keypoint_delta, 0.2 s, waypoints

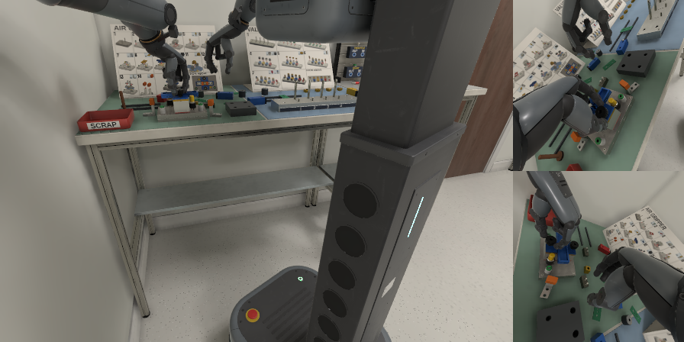R -118 116 915, 0 100 -1, -92 0 39, 36, tips 17 20 124, 26 73 125, 6 73 125, -13 40 66. L -235 161 805, 1 100 -2, -27 -2 -96, 11, tips 16 -29 124, 26 -69 125, 6 -43 73, -13 -40 65. Base. Camera 1104, 0 48 88, 100 -1 0

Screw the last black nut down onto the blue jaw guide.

R500500500505500498496500501t500500500i500500500m500500500r500500500 L500499497510501507492500501t501498499i500504499m500499502r500500502 B500500500
